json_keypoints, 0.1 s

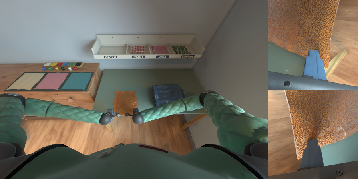R 500 -4 778, 57 11 -81, 81 10 58, 0. L 494 204 778, 57 -9 -82, -81 8 -58, 0. Base. Head 0 52. Camera 136 2 1621, 61 0 -79, 0 -100 0
{"right": {"points": [431.3, -17.1, 875.9, 491.6, -4.9, 772.4, 507.8, -2.9, 784.0]}, "left": {"points": [425.1, 215.4, 875.8, 485.5, 204.9, 772.2, 501.7, 203.3, 783.7]}, "base": [0.0, 0.0, 0.000], "head": [0.000, 0.906]}

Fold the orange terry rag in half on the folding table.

{"right": {"points": [427.2, -18.0, 874.3, 486.9, -6.1, 770.4, 503.2, -4.1, 781.9]}, "left": {"points": [421.6, 215.3, 874.0, 481.4, 204.9, 770.0, 497.7, 203.2, 781.4]}, "base": [0.1, 0.0, 0.000]}
